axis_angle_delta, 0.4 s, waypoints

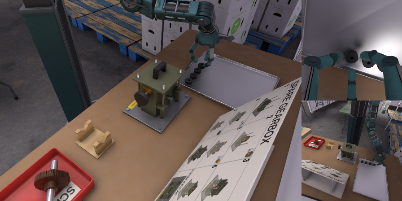R 507 -165 43, 0 0 -100, -82 -57 0, 42, tips 0 -30 153, 26 15 152, -25 15 152. Base. Camera 120 -893 571, 14 69 -70, 98 -19 1

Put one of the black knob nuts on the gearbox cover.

position: -0.1 0.0 -2.4; gripper: 4.3; thumb: 0.0 0.0 0.0; index: 0.0 0.0 0.0; middle: -0.1 0.0 0.0
base: 0.0 0.0 0.0
